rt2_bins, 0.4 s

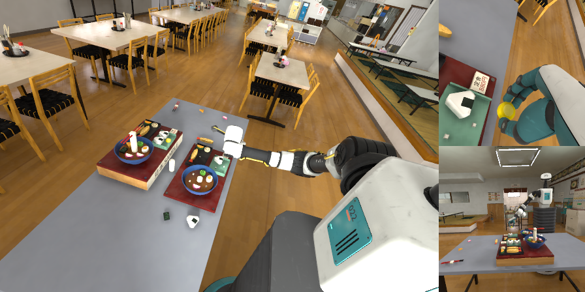R 318 -582 894, 0 0 -100, -23 -97 0, 20, tips 16 30 124, 24 66 125, 7 65 125, -10 43 56, -22 42 51. Base. Camera 312 240 1602, 7 -77 -64, -96 -23 17

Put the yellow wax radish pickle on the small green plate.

0 133 133 108 128 128 143 241 128 128 128 128 128 128 128 128 128 128 128 128 128 128 128 128 128 128
